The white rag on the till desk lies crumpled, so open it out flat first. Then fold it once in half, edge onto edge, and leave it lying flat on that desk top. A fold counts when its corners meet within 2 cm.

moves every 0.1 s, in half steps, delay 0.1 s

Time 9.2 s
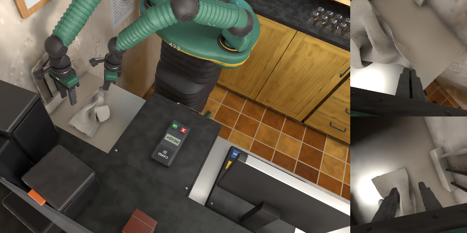C557 R422737412496600492420502560040e468634474 L452756445475597499485497599002e527637443

R512526511507500495500 L510476528506478500500e503484514
R507516510 L508482521503484500500e504492501
R504502504 L505492510e501508487
R506502503503500500496 L503494506500494500500e504506487
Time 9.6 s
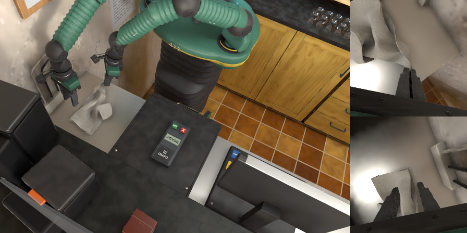C557 R423741414498600495420502560040e467637473 L453753449475597498475495597002e528634444

R510516507504500498500 L508486515503486500500e502492507
R510522510507500498500 L508478527506480500500
R509518511506500497500 L507480525504482498500
R507508507 L506488517501488499500
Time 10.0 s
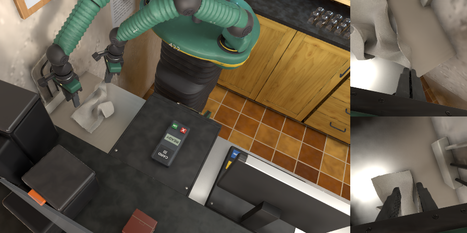C557 R425746415500600499420501560036e467640471 L454750453476597498463493593002e529632447

R504502504
R503498500501500501503 L503496500
hold
R504496501500500500496 L503496500
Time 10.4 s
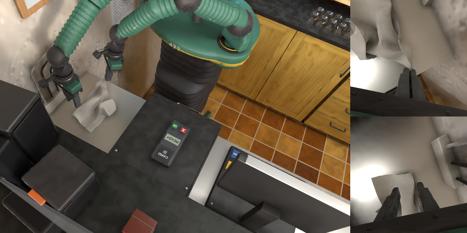C557 R425746415500600500420500560039e467641471 L454750454476597497461493592002e529631448

hold
hold
hold
hold
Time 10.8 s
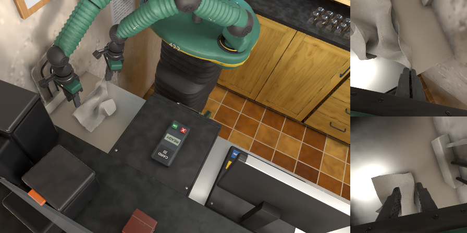C557 R425746415500600500420500560035e467641471 L454750454476597497461493592002e529631448

hold
R503500503500500500493
R506510517
R511522532500500500486
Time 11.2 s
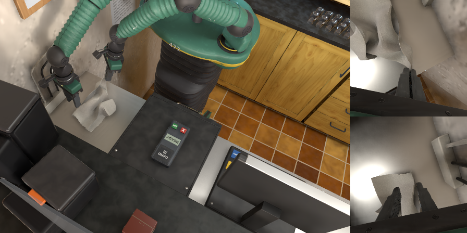C557 R425747417501600500420501560028e467640471 L454750454476597497461493592002e529631448

R511528541
R511530541500500500493
R511530541
R511528538
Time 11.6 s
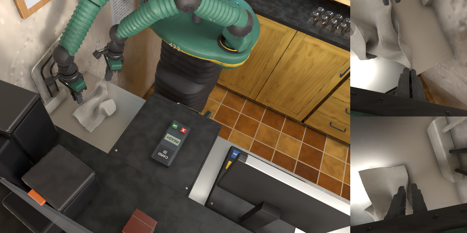C557 R427754425501600500420501560014e466638473 L454750454476597497461493592002e529631448

R508516524
R505504510
hold
hold
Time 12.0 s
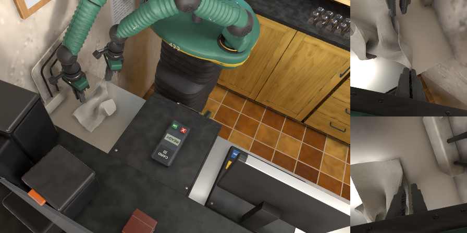C557 R428757428501600500420501560014e465637474 L454750454476597497461493592002e529631448

R507502504500502500503
R509508508
R510518510500504500496
R510526507500504503500
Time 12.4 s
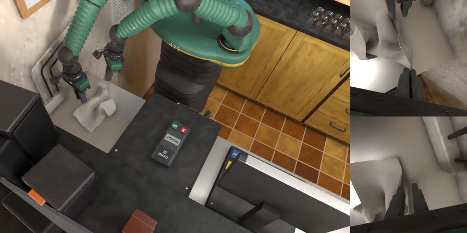C557 R429759429501600500421501562012e465638474 L454750454476597497461493592002e529631448

R506528503
R501526499500500500500 L503496500
R498518493500498500500 L503492500
R494510486500496500500 L500488500
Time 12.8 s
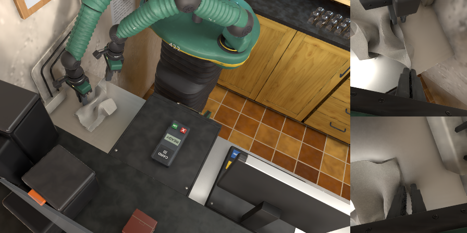C557 R429765429500600500422500562012e465642472 L454749454476597497461493592002e529631448

R492502482500494500500 L501486499
R491498481499494501500 L500486497
R489498479499494501500 L501484499
R491498478500494500500 L500484500
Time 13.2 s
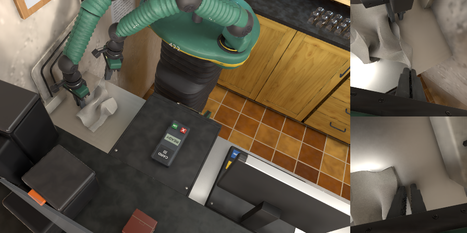C557 R426766425500600500419500559012e464646471 L453747453476597497461493592002e530630447

R491498478500494500500 L500486500
R491498481499494501500 L499486499
R492498485499494501500 L501488499
R497498489 L501490499
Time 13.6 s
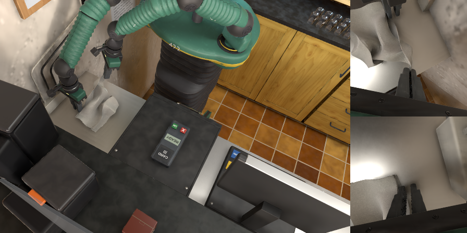C557 R424766420500600500416500555012e463650469 L453745453476597497461493592002e530629447

R500496494
R501496499 L501494501
hold
hold
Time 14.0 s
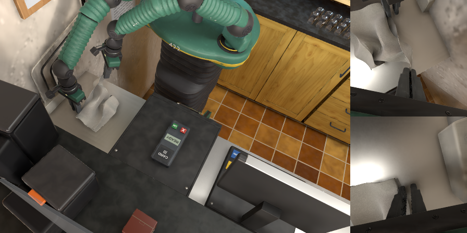C557 R423766419500600500416500555012e463651469 L453744453476597497461493592002e530629447

hold
hold
hold
Re481506512
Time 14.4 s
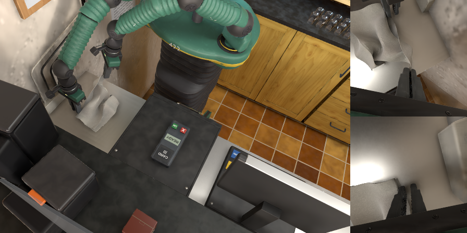C557 R423766419500600500416500555012e463651469 L453744453476597497461493592002e530629447

Re472508518
R501498501500500500500e472510518
R504494504503500497500e482512511 L503494500
R509490511507500495500 L501488499
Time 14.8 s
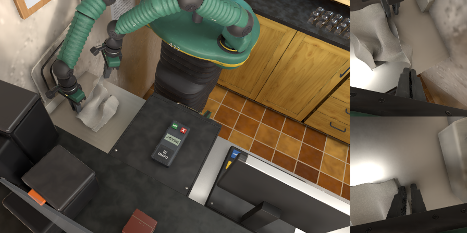C557 R423766420501600501416500555012e458652473 L453744453476597497461493592002e530629447

R516488518511502494500 L500486497
R519486523514504491500 L500486497
R518488519511502491500 L501490499
R510494510507500495500
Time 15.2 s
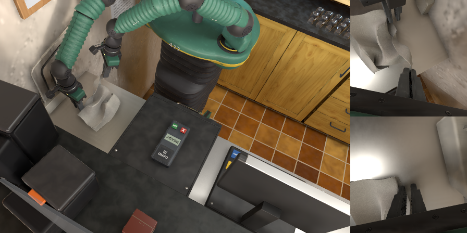C557 R426764423507599509417501556012e458653472 L452742452476597497461493592002e531629447

L503496500
hold
hold
R509492505499504501505 L506498503
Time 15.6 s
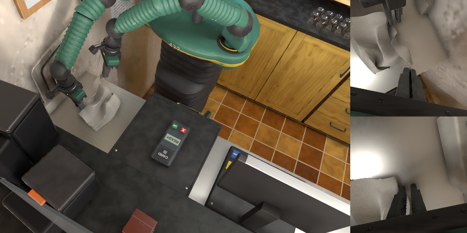C557 R426764424507599510417500556012e458654472 L452742452476597497461493592002e531629447

R513490509497508503506 L509500502
R519488515497512503500 L513500504
R525488517497514503500 L514500505e505500491
R525492517499514504500 L514500505e502502491
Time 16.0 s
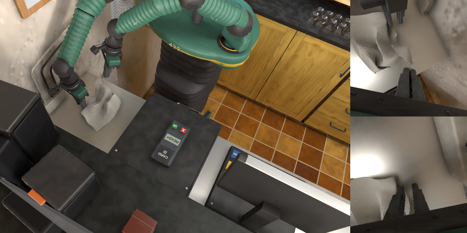C557 R430763426506600508422500562018e459647474 L454742453476597497462493592002e532628446

R522498518500514503500 L513500504e501500496
R516502515500510500500
R512502511500506500500 L506498503
hold
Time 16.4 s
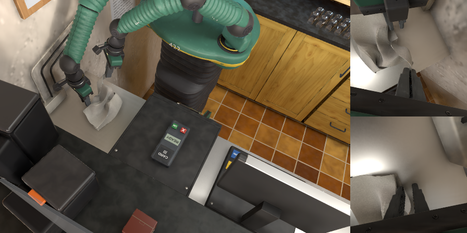C557 R433764429505600507426499568018e461643474 L455743453476597497461493592002e532627446

hold
hold
R501486501499500501500 L504498501
R500476503497500503500 L507498504
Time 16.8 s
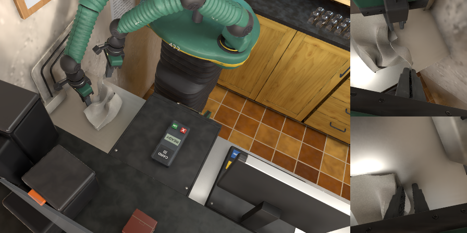C557 R433763429505600507427499568018e461642474 L455743453476597497461493592002e532627446

R497462503496502504500 L512500508
R497456503494502503500 L517502511
R506458508494502503500 L526506516501500501500
R515466514494504503500 L531508523
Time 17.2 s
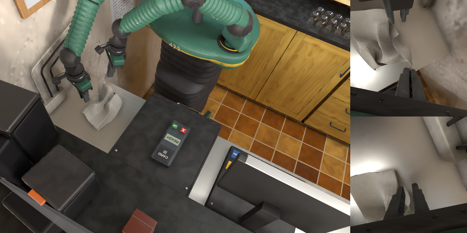C557 R432756430502600503427500569018e463635478 L458744455476597498461493592002e533626447

R522472518496508504500 L536508528e506492503
R523476519497508503500 L539508528e507492498
R520482516499506501500 L534508526e506494500
R516486512499504501500 L523506519e503498500
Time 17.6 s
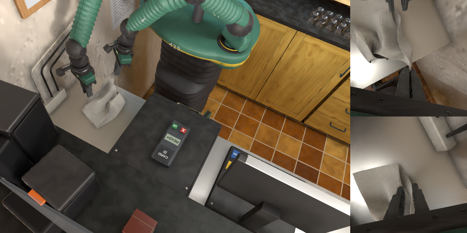C557 R436751433500600500431500572018e466628481 L465746461476597498462492592002e534623449

L513502509e501500499
Le501500496
L503496500
hold
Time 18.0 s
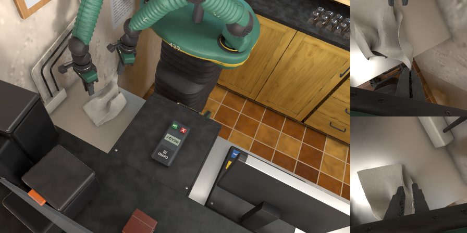C557 R437751434500600500432500573018e467626481 L466747462476597498462492592002e534623449

hold
R506500508500508500503
R512506517500516500496
R515514525500524500500
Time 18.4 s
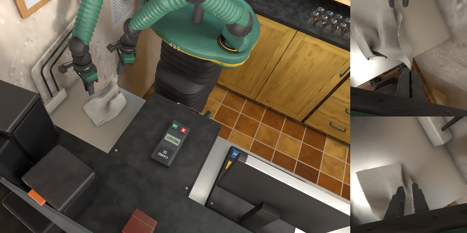C557 R438751436500600500436500577019e467626481 L466747462476597498462492592002e534623449

R517518529500530500494
R515524525500524500500
R510530515500514500500
R506536505500506500500
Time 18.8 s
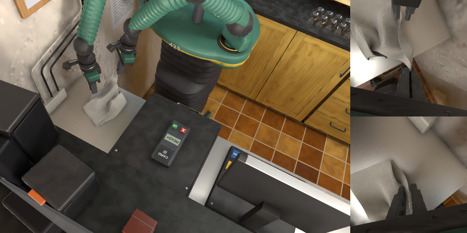C557 R440757440500600500449500586013e468627480 L466747462476597498462492592002e534623449

R504536501
R503528500
R501518501
R501508501
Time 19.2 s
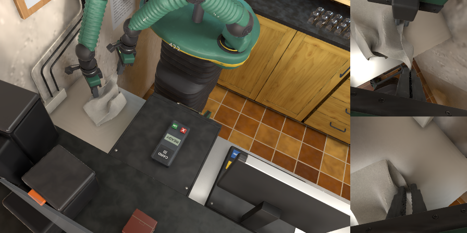C557 R440764440500600500450500587013e466631478 L466747462476597498462492592002e534623449

hold
R503498500
R503498500500500500494
R503498500500500500494
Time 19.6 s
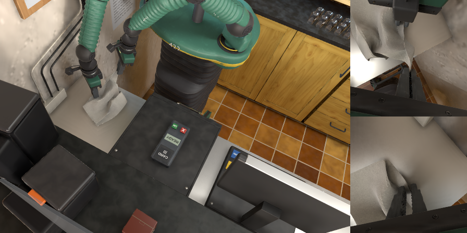C557 R440764440500600500450500587007e466632477 L466747462476597498462492592002e534623449

R501496501500500500494
R503498503
R501498501500500500495
hold
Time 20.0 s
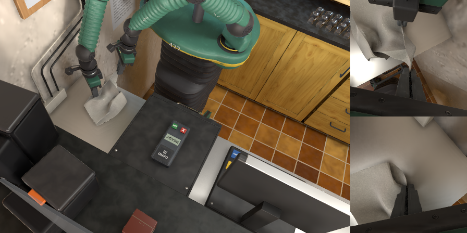C557 R440764440501600500450500587002e466632478 L466747462476597498462492592002e534623449

hold
hold
R503498500500500503514
R503498500500500503506
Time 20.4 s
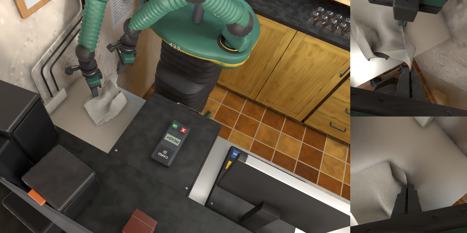C557 R440764440500600500450500587006e466632477 L466747462476597498462492592002e534623449

R503498500500500500500
hold
R503498503
R503502503
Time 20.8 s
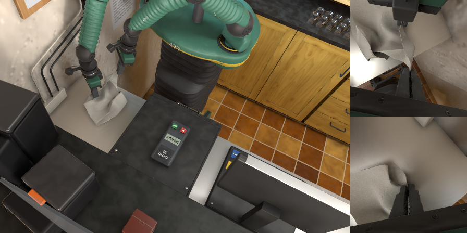C557 R440765440500600500450500587006e466632477 L466747462476597498462492592002e534623449

R503506500
R503508500
hold
R503502503
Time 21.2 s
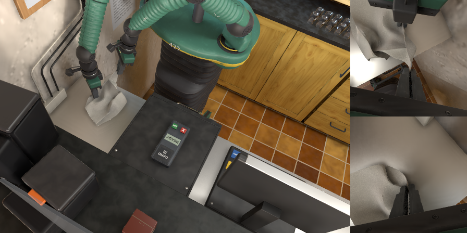C557 R440766440500600500450500587006e466633477 L466747462476597498462492592002e534623449

hold
R503502503500500500495
hold
hold
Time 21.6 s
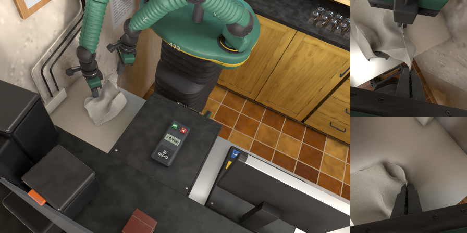C557 R440766441500600500450500587002e466633477 L466747462476597498462492592002e534623449

R503502500
hold
hold
hold
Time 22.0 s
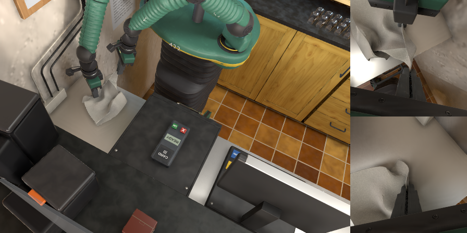C557 R440766441500600500450500587002e466633477 L466747462476597498462492592002e534623449

R503494500500502500500 L506494497
R504484498 L510490493500502500500
R505468494500506500500 L515484484499504499500
R507454490500508500500 L520480478498506496500
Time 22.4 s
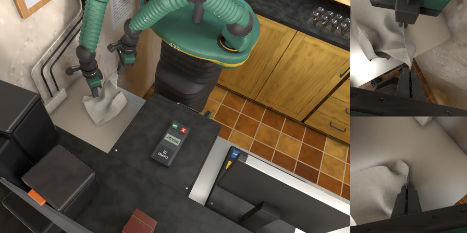C557 R440763440500600500452500588002e467631478 L468746460476597498463493593002e536622448

R508446491500510500500 L526476472500508494500
R507444490500514500500 L528474466500510492500
R508446488500518500500 L528472461500510492500
R507450487501518499500 L525472458498512490500
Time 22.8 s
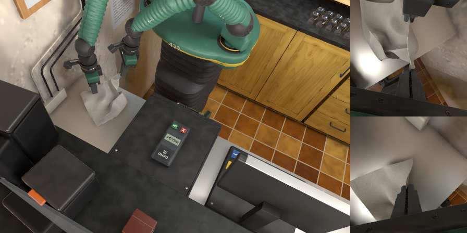C557 R441752438500600499461501592002e471624480 L473741453481598499469495595002e542620441

R507456487501518499500 L524472459500512489500
R504460490501518501500 L523474464500510489500
R505470494501514501500 L517480472500508492500
R507480495500510500500 L513486482500506494500
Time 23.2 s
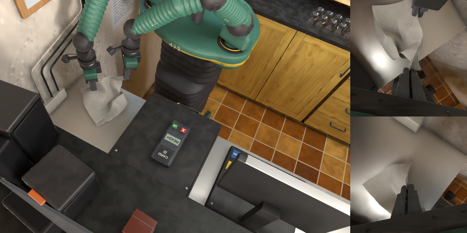C557 R442745435500600500472500596002e475621481 L477736446488599500476497597002e546620437

R504490498 L507492493
L503496497
hold
R501496501
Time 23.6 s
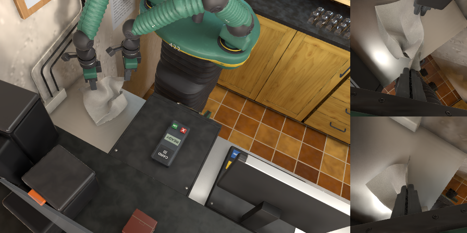C557 R442744435500600500474500597002e475621481 L477735444489599500477498597002e547620436

hold
hold
hold
R501498501500500500509
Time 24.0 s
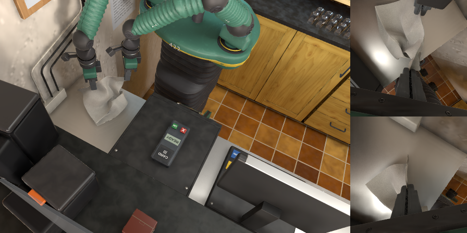C557 R442744435500600500474500597002e475621481 L477735444489599500477498597002e547620436

hold
hold
hold
R500496500
